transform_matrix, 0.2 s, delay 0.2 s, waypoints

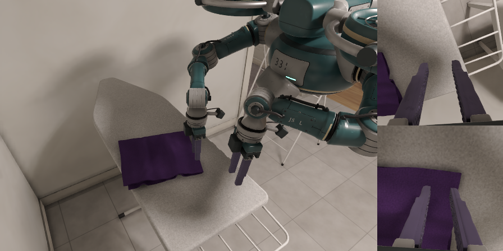R 381 -102 951, -1 0 -100, 31 95 0, 28. L 396 111 1051, 12 -4 -99, 32 95 0, 34. Camera 756 437 1585, -43 -67 -61, -84 54 0
right matrix: -0.950 0.311 -0.005 0.381 0.311 0.950 0.001 -0.102 0.005 -0.001 -1.000 0.951; gripper: 0.028
left matrix: -0.941 0.316 0.120 0.396 0.314 0.949 -0.039 0.111 -0.126 0.001 -0.992 1.051; gripper: 0.034

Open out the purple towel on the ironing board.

right matrix: -0.945 0.328 0.002 0.379 0.328 0.945 -0.004 -0.085 -0.003 -0.003 -1.000 0.928
left matrix: -0.931 0.342 0.130 0.398 0.339 0.940 -0.047 0.115 -0.138 0.000 -0.990 1.035
